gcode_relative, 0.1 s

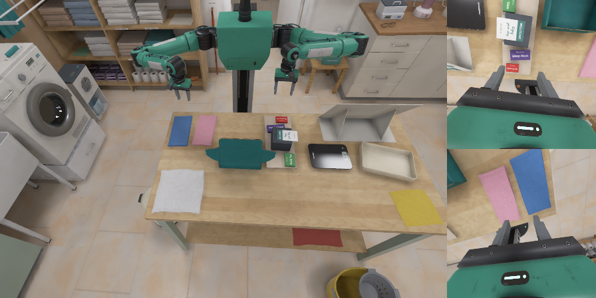R 483 -332 1142, 0 0 -100, -14 -99 0, 50. L 491 212 1194, 15 0 -99, -11 -99 -1, 71. Base. Camera 1433 0 1988, -58 -8 -81, -7 100 -5

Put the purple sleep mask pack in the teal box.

T2 G91 G1 X-0.4 Y1.3 Z-8.2 A0.2 B0.7 C-3.9 S67.7
